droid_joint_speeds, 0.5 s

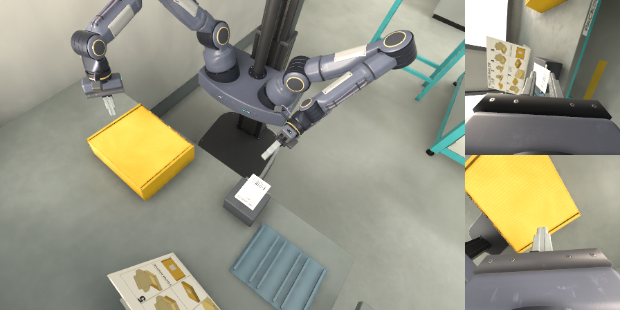R joints 11 36 14 65 -18 71 -48, 599 -255 182, 15 19 -97, 78 -62 0, 0. L joints 98 29 80 143 -17 -19 -122, 425 253 132, 85 -28 -45, -48 -6 -88, 25. Torso joints 435. Base. Camera 960 334 927, -50 -19 -84, -51 85 11

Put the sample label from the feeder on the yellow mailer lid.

[0.00, 0.00, 0.00, 0.00, 0.00, 0.00, 0.00, 1.00, -0.26, 0.28, -0.57, 0.12, -0.19, -0.78, -0.48, 0.77, 0.001, 0.000, 0.000, 0.000]
